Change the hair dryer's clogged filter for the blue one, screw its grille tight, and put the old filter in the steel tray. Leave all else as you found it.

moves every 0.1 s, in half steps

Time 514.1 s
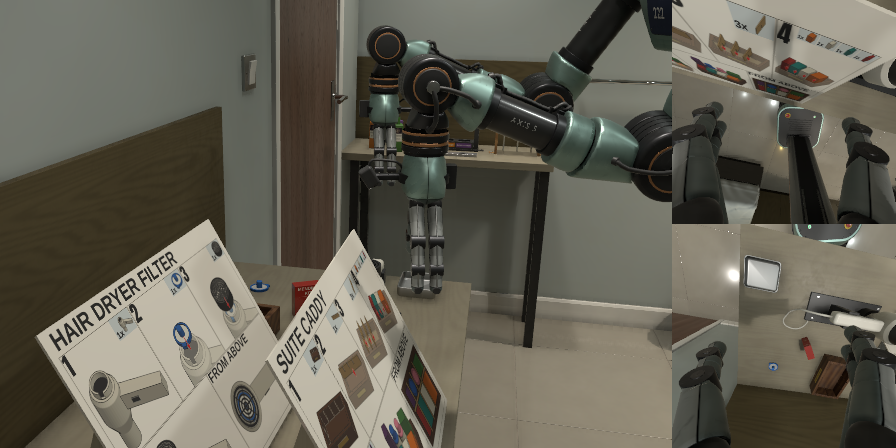C516 R523576600507600502507502400126t500425646i512574647m488574647e600542598 L531581482495600497498503600126t500575645i512426647m488426647e607543482

R502498500 L502498500
B500503506
B501511521
B502520539
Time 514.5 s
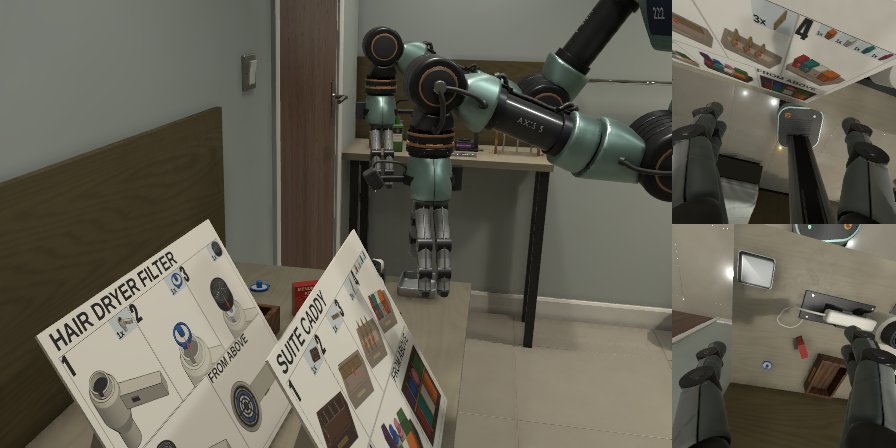C516 R521577596507600502510501400126t500425646i512574647m488574647e598542595 L533581478496600496495504600126t500575645i512426647m488426647e608543479

B502526551
R502494482 L502502482 B502527552
B502524545
B501516531
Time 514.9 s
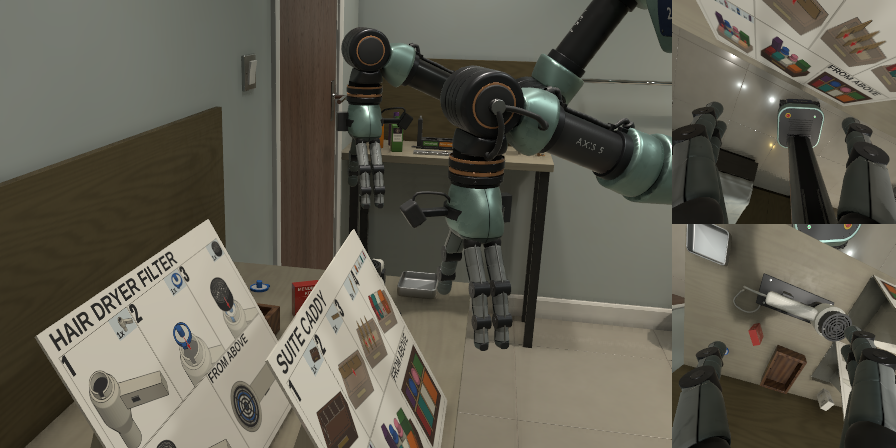C516 R511576557507600504525502403126t500425646i512574647m488574647e588542574 L542581443496600497479502598126t500575645i512426647m488426647e616544460

hold
hold
hold
hold
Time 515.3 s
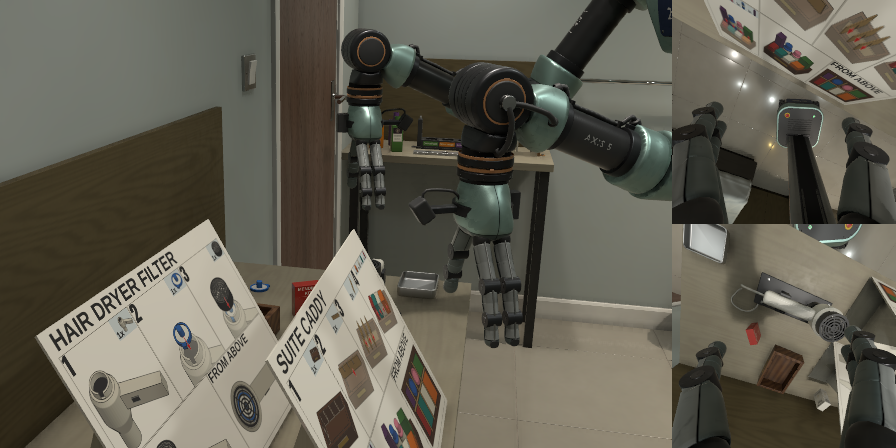C516 R511577559507600503526501403126t500425646i512574647m488574647e588542572 L543580445496600496479503598126t500575645i512426647m488426647e617543459

hold
hold
hold
hold
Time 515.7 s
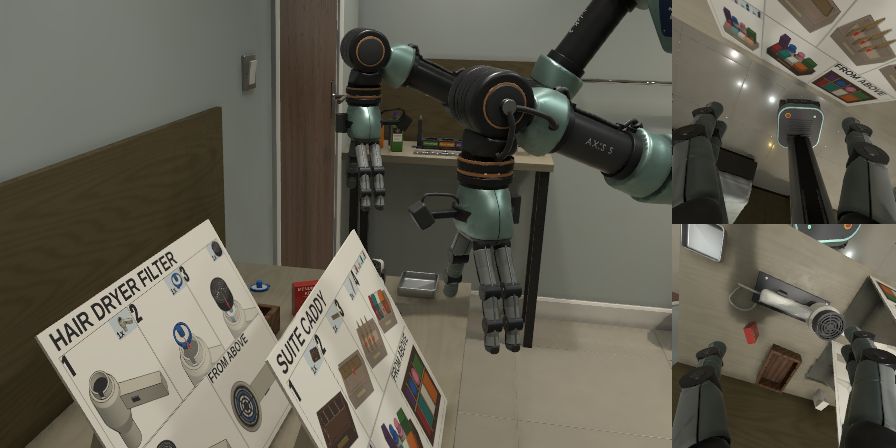C516 R511576557507600504526502404126t500425646i512574647m488574647e587542571 L543581443496600496478503598126t500575645i512426647m488426647e617543458

hold
hold
R501508486500532500500t500506500i500494500m500494500
R503518468500566500500t500512500i500488500m500488500
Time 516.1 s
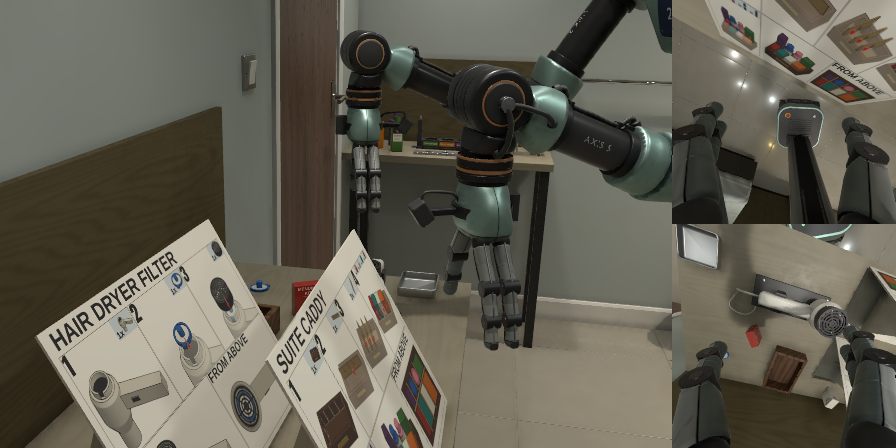C516 R511577557507600503517501402126t500426646i512572647m488572647e588542570 L543581444496600496478503598126t500575645i512426647m488426647e617543458

R504518464500586500500i500489500m500489500
R504514472500594500500t500510499i500490499m500490499
R503512478500598500500t500507500i500489500m500489500
R504512482500598500500t500506500i500489500m500489500
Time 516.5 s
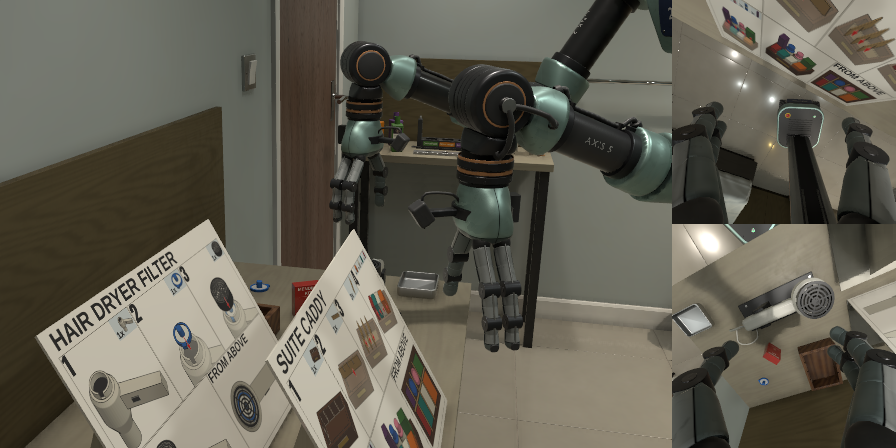C516 R514582551507600497442502418098t500441646i512556647m488556647e589543565 L543581443496600496478503598126t500575645i512426647m488426647e617543458

R502514480500600500500t500506500i500488500m500488500
R501514478500600500500t500506500i500496500m500496500
R501512476500598502500t500507500i500496500m500496500
R501512478502600500500t500508500i500497500m500497500
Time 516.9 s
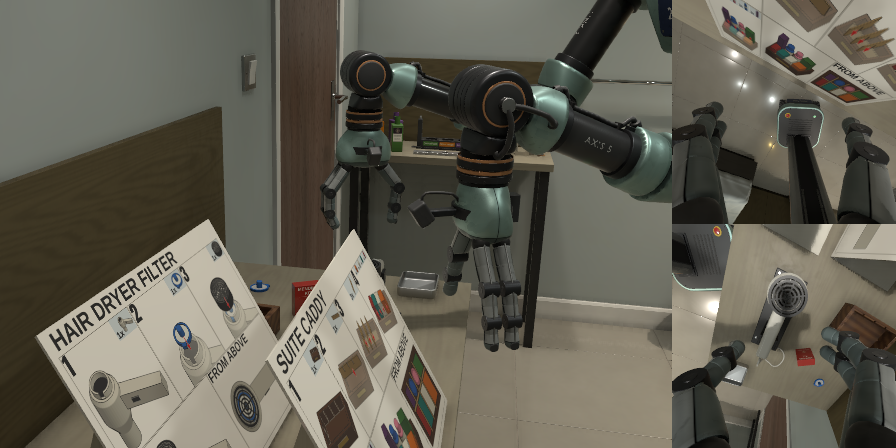C516 R515585545503600493402502481084t500448646i512548647m488548647e589543561 L543581444496600496478503598126t500575645i512426647m488426647e617543458

R500512480500602500500t500499500
R500512482500600502500t500507500i500490499m500490499
R502514480500600500500t500503500i500499500m500499500
R501516478500600500500t500508500i500495500m500495500
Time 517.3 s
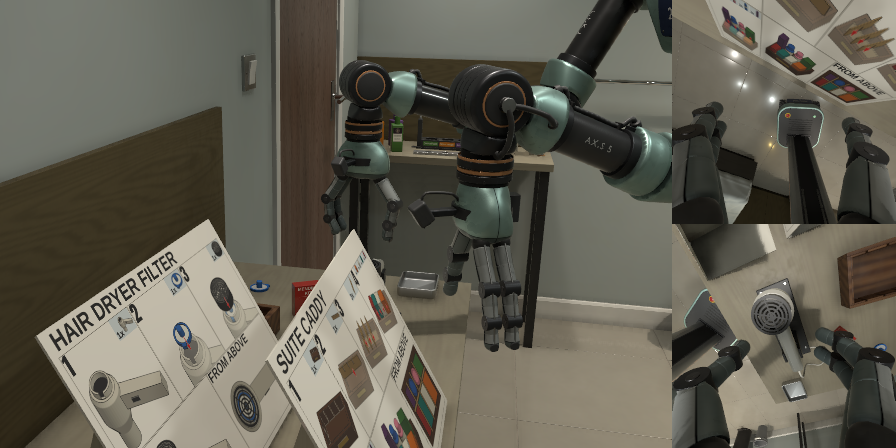C516 R516589539498600493415502553072t500453646i512543646m488543646e590542557 L543581444496600496478503598126t500575645i512426647m488426647e617543458

R499514477500600500500t500500499i500504500m500504500
R502514474500596500500t500499500
R502514472500578502500i500503500m500503500
R503514476502556500500t500499500
